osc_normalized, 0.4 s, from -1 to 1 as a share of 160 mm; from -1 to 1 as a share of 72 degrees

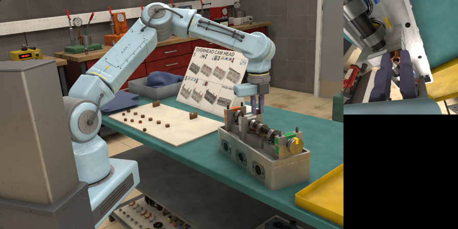R 415 -441 164, 0 0 -100, 53 -84 0, 12. Base. Camera -688 -627 535, 87 39 -32, 38 -92 -9

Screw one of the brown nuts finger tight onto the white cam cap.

[0.000, 0.000, 0.000, 0.000, 0.000, -0.026, 0.99, 0.000, 0.000, 0.000]
